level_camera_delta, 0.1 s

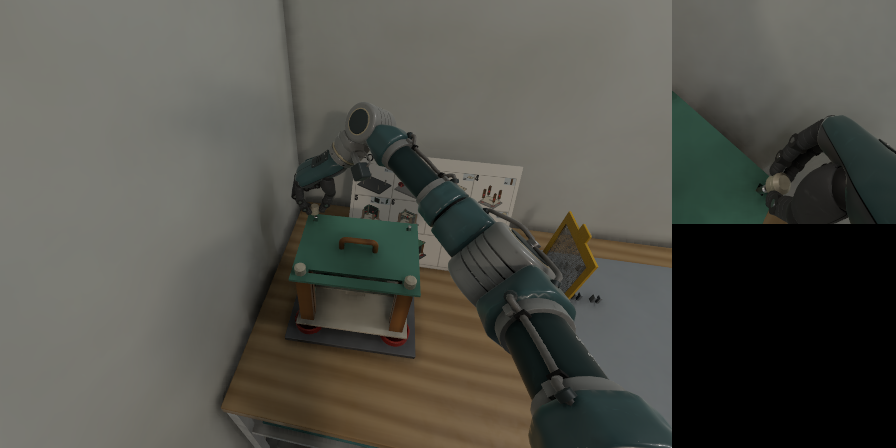R -48 468 529, -3 100 5, -100 -3 2, 13, tips 15 31 124, 23 59 125, 6 61 125, -10 43 56, -22 42 51. Base. Head -3 44. Camera 721, 0 70 71, 100 0 0

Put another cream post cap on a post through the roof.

R501501498500500500487t501509497i500498499m500494498r500500500l500500500 B500500500 E500500
